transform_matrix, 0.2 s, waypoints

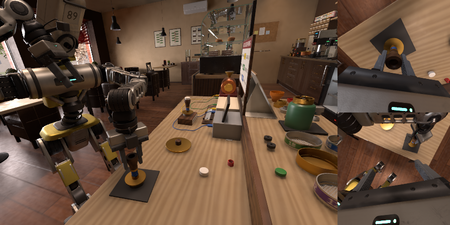R 331 -56 344, 25 35 -90, 82 -57 0, 110. L 539 -22 88, 0 0 -100, 33 95 0, 38. Base. Camera 899 -241 406, -62 70 -36, 77 64 -6
right matrix: 0.519 0.819 0.247 0.331 0.741 -0.574 0.347 -0.056 0.426 0.003 -0.905 0.344; gripper: 0.110
left matrix: -0.945 0.327 0.002 0.539 0.327 0.945 -0.003 -0.022 -0.003 -0.002 -1.000 0.088; gripper: 0.038
base: 0.000 0.000 0.000

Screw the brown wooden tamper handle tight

left matrix: -0.945 0.327 0.002 0.539 0.327 0.945 -0.003 -0.022 -0.003 -0.002 -1.000 0.086; gripper: 0.053
